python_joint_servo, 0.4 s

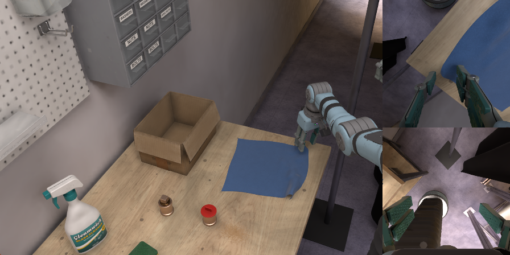R joints 70 0 46 0 -115 0, 553 -212 1126, 0 0 -100, 0 -100 0, 120. L joints 53 -12 36 -8 -81 11, 555 104 947, 15 -1 -99, -3 100 -2, 41. Torso joints 488. Camera -279 694 1855, 75 -17 -64, -30 -95 -10
right.servo_j([1.215, 0.000, 0.796, -0.001, -2.010, 0.000])
right.gripper.move(0.120)
left.servo_j([0.921, -0.211, 0.631, -0.142, -1.412, 0.198])
left.gripper.move(0.041)
torso.move(0.488)

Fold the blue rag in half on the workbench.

right.servo_j([1.217, 0.000, 0.793, 0.000, -2.010, 0.001])
left.servo_j([0.957, -0.210, 0.543, -0.116, -1.326, 0.279])
